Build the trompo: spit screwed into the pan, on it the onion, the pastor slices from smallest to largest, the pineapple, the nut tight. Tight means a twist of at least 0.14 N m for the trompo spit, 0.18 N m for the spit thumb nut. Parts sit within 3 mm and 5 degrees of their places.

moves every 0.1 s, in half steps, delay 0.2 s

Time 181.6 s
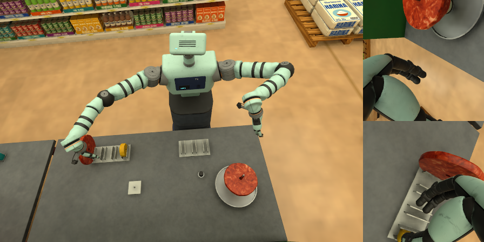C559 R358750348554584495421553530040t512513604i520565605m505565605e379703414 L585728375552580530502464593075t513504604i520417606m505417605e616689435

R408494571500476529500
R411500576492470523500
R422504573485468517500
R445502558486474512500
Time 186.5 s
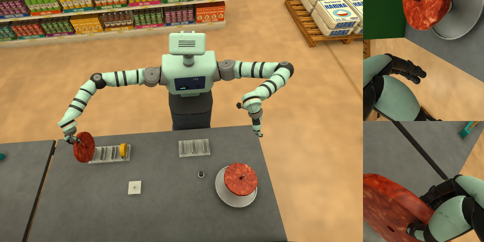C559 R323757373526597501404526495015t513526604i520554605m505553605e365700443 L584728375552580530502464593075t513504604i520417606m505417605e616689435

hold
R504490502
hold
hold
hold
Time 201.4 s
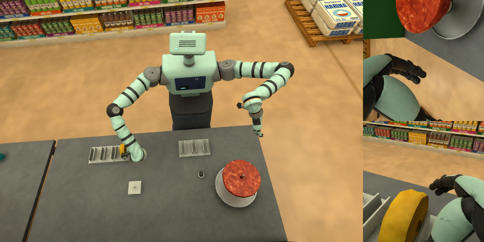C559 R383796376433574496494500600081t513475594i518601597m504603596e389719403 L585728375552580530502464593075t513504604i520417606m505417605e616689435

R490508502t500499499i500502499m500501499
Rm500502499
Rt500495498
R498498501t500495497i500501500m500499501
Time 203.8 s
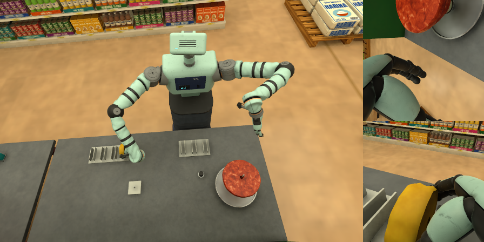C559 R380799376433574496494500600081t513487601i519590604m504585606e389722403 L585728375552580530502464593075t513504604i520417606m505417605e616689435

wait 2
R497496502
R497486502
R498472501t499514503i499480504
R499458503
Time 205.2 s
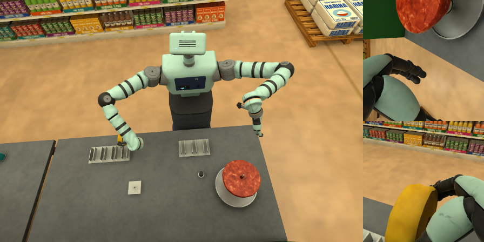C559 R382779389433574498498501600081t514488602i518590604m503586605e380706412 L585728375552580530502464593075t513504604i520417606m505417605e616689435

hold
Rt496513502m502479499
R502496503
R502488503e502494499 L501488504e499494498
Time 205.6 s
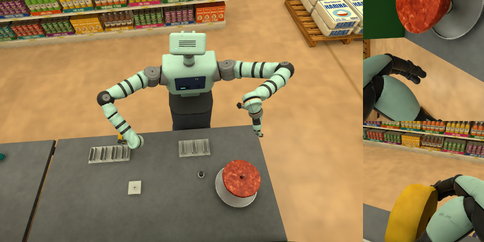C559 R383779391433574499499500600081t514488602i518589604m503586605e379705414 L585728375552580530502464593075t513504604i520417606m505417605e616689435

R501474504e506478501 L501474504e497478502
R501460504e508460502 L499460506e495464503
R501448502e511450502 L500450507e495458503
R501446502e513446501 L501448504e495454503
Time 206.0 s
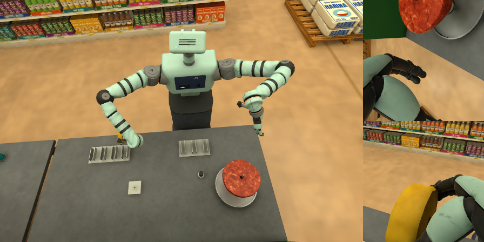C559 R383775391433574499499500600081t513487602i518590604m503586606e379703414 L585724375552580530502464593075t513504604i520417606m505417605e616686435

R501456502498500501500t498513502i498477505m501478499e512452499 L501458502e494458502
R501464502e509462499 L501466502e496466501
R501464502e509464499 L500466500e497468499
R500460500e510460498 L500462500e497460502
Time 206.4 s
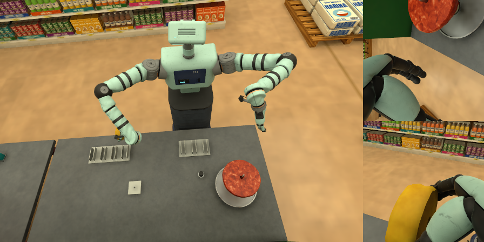C559 R383765391433574499499501600081t513487602i518591603m503586606e381692415 L585714376552580530502464593075t513504604i520417606m505417605e615676436

R501458502e510456498 L501460502e497458502
R502458503e512456496 L501458504e496458501
R501464504502500499500e513460494 L499466503e497460499
R501478502e513470494 L500480500e498470497
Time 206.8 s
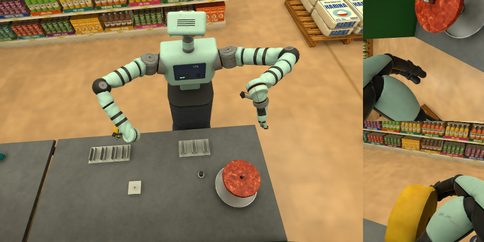C559 R383757391433574499499501600081t513488602i518592603m503586606e383682415 L585706375552580530502464593075t513504604i520417606m505417605e614668437

Rt497513502i498473505m502479499e510486493 L502494499
hold
hold
hold
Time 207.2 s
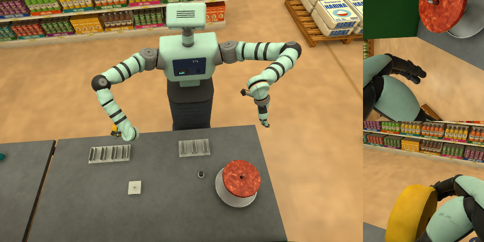C559 R383754391433574500499500600081t513487602i518591604m503586606e385676414 L585703375552580530502464593075t513504604i520417606m505417605e614661437

hold
B500501502
B498504511
B496508524
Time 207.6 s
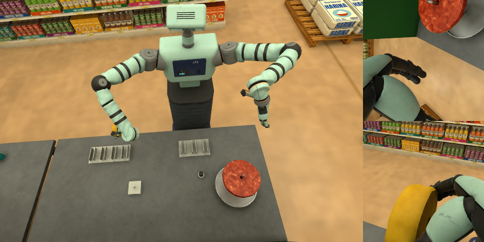C559 R383754391433574499499500600081t513487602i518590604m503586606e385676414 L585703375552580530502464593075t513504604i520417606m505417605e614662437

B494512538
B492517550
B490520560
B489522567
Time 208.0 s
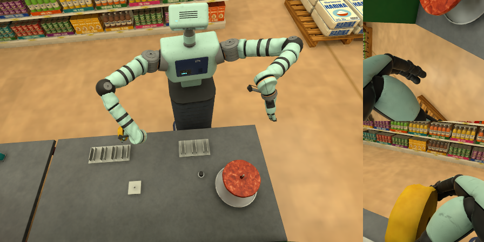C559 R395754383434575494490500600081t513487602i518590604m503586606e393676408 L597703386549580535493464593075t513504604i520417606m505417605e620662448

B488524571
B487524571
B488523569
B489521564
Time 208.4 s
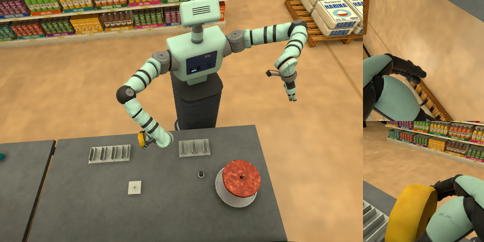C559 R428753371436574480470500595081t513487602i518590604m503586606e419676395 L625703416541580544474464590075t513504604i520417606m505417605e633662479

B491518555
B493515545
Rt497514502i498474504m502480499 B495511532
B497506518
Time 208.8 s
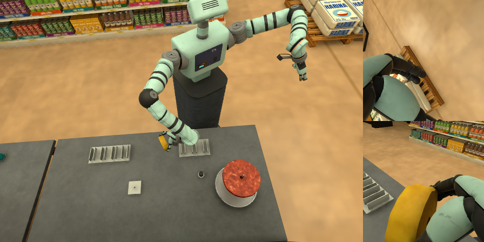C559 R458753366441574468453500588081t513487602i518590604m503586606e446676388 L644703447532580551458464583075t513504604i520417606m505417605e640662512

B500502508
B503503512
B506505525
B509507539
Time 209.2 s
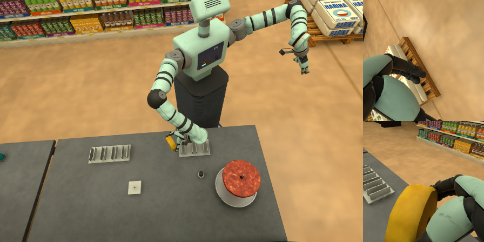C559 R467753365443574465448500585081t513487602i518589604m503586606e456676386 L648703456529580552454464581075t513504604i520417606m505417605e641662523

B512510550
B514513560
B515514567
B516514570
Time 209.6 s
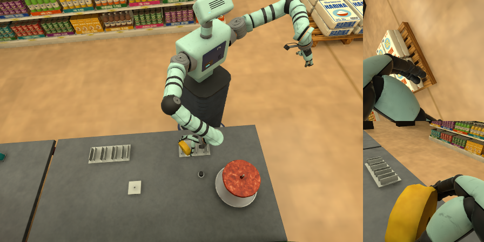C559 R490754358448575458437500578081t513488602i518589604m503586606e474676379 L658703471522580556443464574075t513504604i520417606m505417605e642662535

R495496503 B516515571
B515514568
B514512562
B512511554
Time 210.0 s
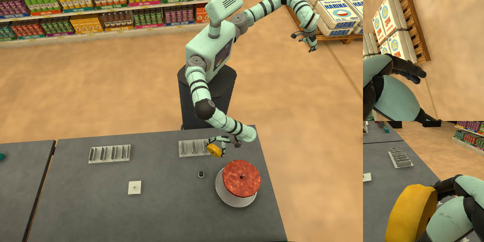C559 R531754354458574448422500562081t513488602i518589604m503586606e510676371 L670703501509580559429464560075t513504604i520417606m505417605e641662560

B510509542
B507506529
B503503515
hold
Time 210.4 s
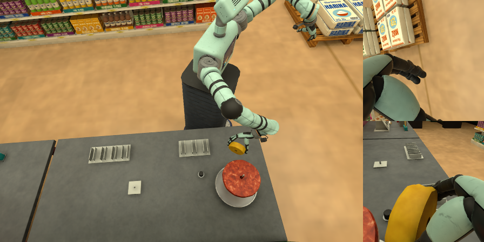C559 R559753357466574442413500550081t513488602i518589604m503586606e538676370 L675703523500580560421464549075t513504604i520417606m505417605e636662578

hold
hold
hold
hold
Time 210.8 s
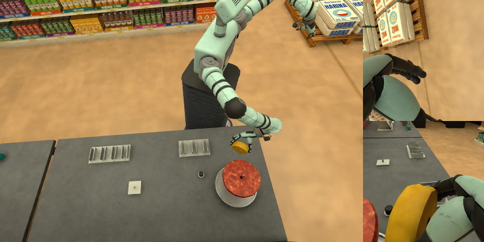C559 R561753357468574442413500549081t513488602i518589604m503586606e542676370 L674702525499580560420464547075t513504604i520417606m505417605e635662581

hold
hold
hold
hold
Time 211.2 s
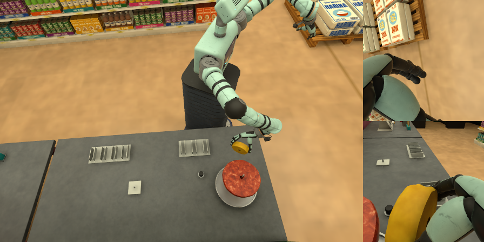C559 R562753357467574442413500549081t513488602i518589604m503586606e543676370 L675703525499580560420464547075t513504604i520417606m505417605e635662581

R497498502
R495510511502508499500
R492524523505518497500
R481544540513528491500
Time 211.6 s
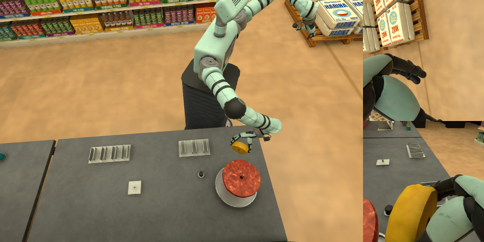C559 R561754357467575442413500549081t513488602i518589604m503586606e542676370 L674703525499580560420464547075t513504604i520417606m505417605e635662581

R469558553520536484500
R457548554532528473500
R451528546541510464500
R455500526544488462500
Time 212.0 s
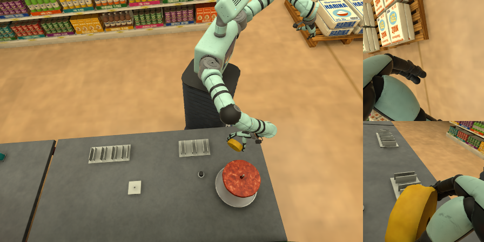C559 R556765367463584459426500567081t513488602i518589604m503586606e538684368 L675703525499580560420464547075t513504604i520417606m505417605e635662581

R461474507545470464500
R472460491546458468500
R481456476543450475500
R487454467541446482500
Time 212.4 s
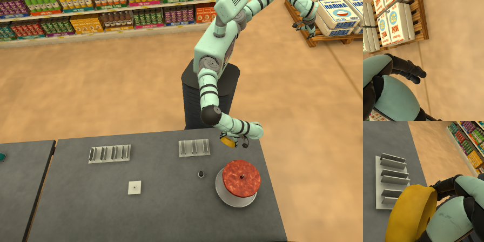C559 R548765372491599488417500556081t513488602i518589604m504586606e517681366 L674702525499580560420464547075t513504604i520417606m505417605e635662581

R493452461540442487500
R496454456539440493500
R499458452537440497500
R505460451534438501500
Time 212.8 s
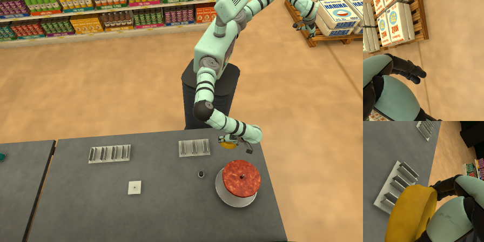C559 R546755365503598520401500517081t513488602i518589604m504586606e508675368 L675703525499580560420464547075t513504604i520417606m505417605e635662581

R510460447532436504500
R515464444528436509500
R517468440525436512500
R522472436522434514500
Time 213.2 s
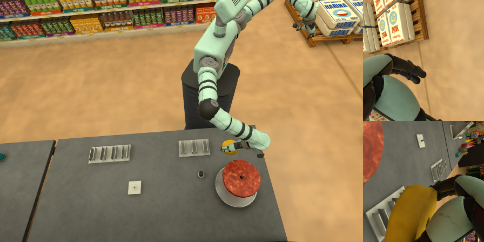C559 R547747353487589544405501470081t514488602i518588604m504586606e514672368 L674703525499580560420464547075t513504604i520417606m505417605e635662581

R525476434519432516500
R529482429515432519500
R531488425513430518500
R533494424509432516500
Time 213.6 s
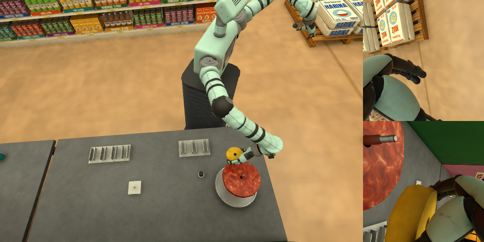C559 R551741338455578544430501428081t514489602i518588604m504586606e528670369 L675703525499580560420464547075t513504604i520417606m505417605e635662581

R533498428505438514500
R527502445502452510500
R519502465499468506500
R509500484497484502500
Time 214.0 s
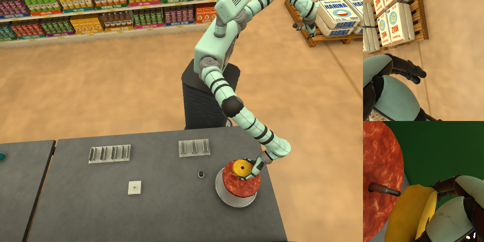C559 R557741321430568523470501404081t514489602i518588604m504586606e539672370 L675703525499580560420464547075t513504604i520417606m505417605e635662581

hold
hold
hold
hold
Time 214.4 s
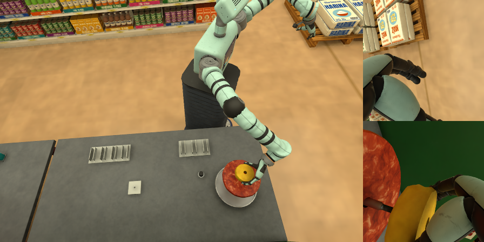C559 R559741318427567515480500402081t514489602i518588604m504586606e541674370 L674703525499580560420464547075t513504604i520417606m505417605e635662581

hold
R501496504
hold
hold
Rt497513502i499476504m500479499
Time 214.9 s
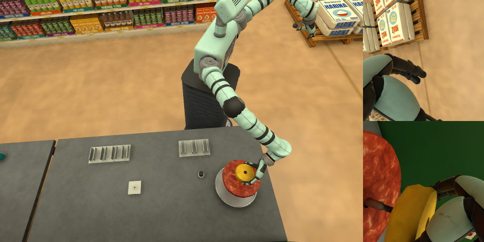C559 R559741318427567514481500402081t514489602i518588604m504586606e541674370 L675703525499580560420464547075t513504604i520417606m505417605e635662581

hold
hold
R498498501503500498500
R498502501504500495500
R498508501505500494500
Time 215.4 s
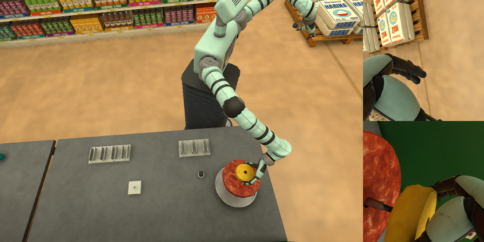C559 R559741318427567514480500402081t514488602i519589604m503586606e541674370 L674703525499580560420464547075t513504604i520417606m505417605e635662581

R500516500507498493500
R498524501
R498528501502500499500
R499532503
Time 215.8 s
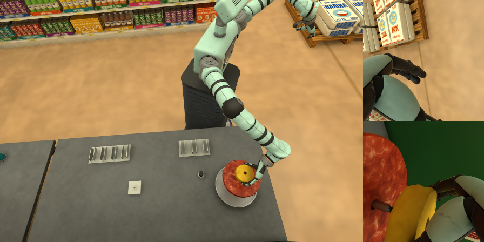C559 R560744317430569517481505402081t514487602i519589604m503586606e540675370 L674703525499580560420464547075t513504604i520417606m505417605e635662581

R499534503
R498530504
R498524504
R499514503
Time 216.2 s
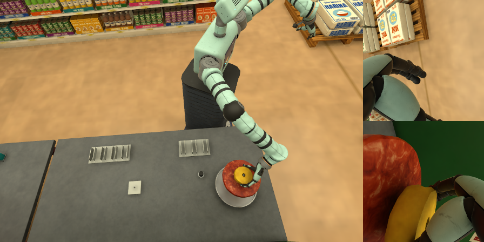C559 R560752317430569518481506402081t514487602i519589604m503586606e542680369 L675703525499580560420464547075t513504604i520417606m505417605e635662581

R498506501t497510502i498481504m501484500
Rt499504501i500494502m501495501
R498500501t500499500i501500500m501500500
R498500501i501500500m500501500
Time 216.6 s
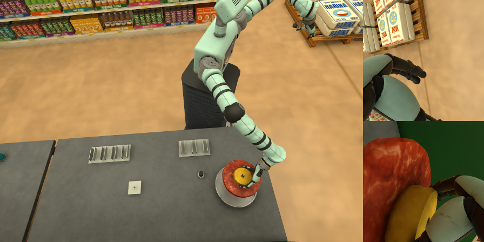C559 R560756317430569518481506402081t514487602i518589604m503586606e543683369 L674703525499580560420464547075t513504604i520417606m505417605e635662581

Rt500499500i501500500m500501500
Rt500501500i501501499m500502499
Rt499499499i500504496m501505497
Rt499493495i500512491m501512492
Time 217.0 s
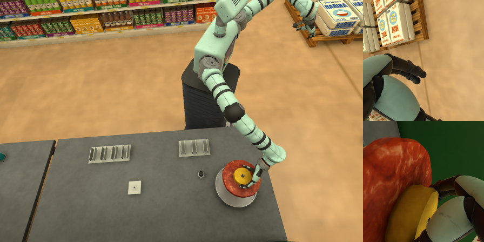C559 R560757318430569517481506402081t515482601i519592603m503589606e543683369 L675703525499580560420464547075t513504604i520417606m505417605e635662581

Rt499490492i499514490m501513491
Rt497494495i499509495m500509495
Rt499499498i499501499
Rt499501501i500497503
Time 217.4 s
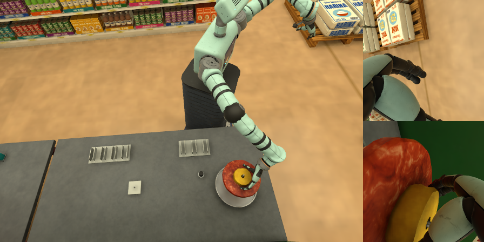C559 R560757318430569518481506402081t514476596i519602595m504599599e543683369 L674703525499580560420464547075t513504604i520417606m505417605e635662581

hold
Rt500501501
hold
hold
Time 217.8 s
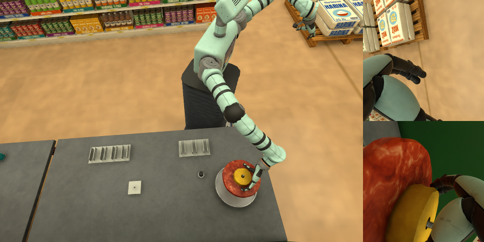C559 R560757317430569518481506402081t512475595i518603596m503603597e543683369 L675703525499580560420464547075t513504604i520417606m505417605e635662581

R504490499
R513482498
R527468496
R535456495
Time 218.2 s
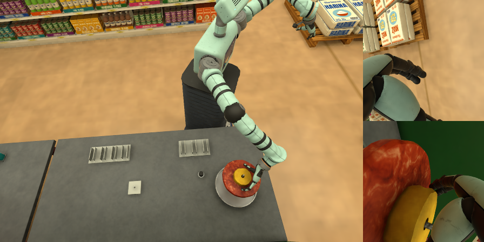C559 R560756317430569518481506402081t513476596i518602596m503603597e543683370 L674703525499580560420464547075t513504604i520417606m505417605e635662581

R529444500501506494500
R513432508502516489500
R480424521502532482500
R451424531500548476500t500502501i500495503m500496502
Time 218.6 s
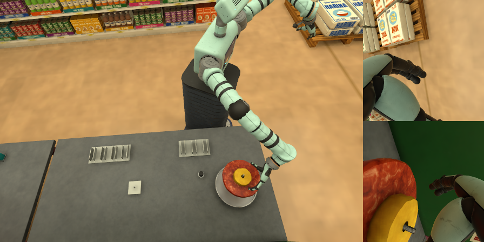C559 R567746316433571521478507403081t513476596i518602596m503603597e548681371 L675703525499580560420464547075t513504604i520417606m505417605e635662581

R432436535495562475500t500507504i500490506m500491506
R422454535492572478500t500511507i500487508m500487508
R420478531489576484500t500510506i500488506m500488506
R420496529486578490500i500487503m500487502
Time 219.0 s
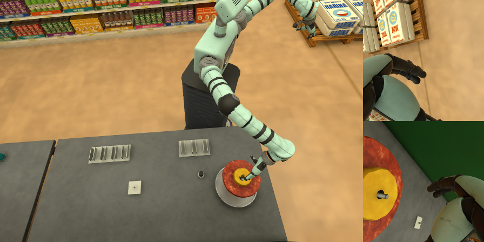C559 R557732323459582540444512418081t513480598i518596600m503598601e535669370 L674703525499580560420464547075t513504604i520417606m505417605e635662581

R422512525485578496500t500507503i500489502m500487501
R423524522486578500500t500511502i500491500m500488500
R424532521486578505500t500512501m500494500
R426540520487578506500t500511501i500495500m500495500
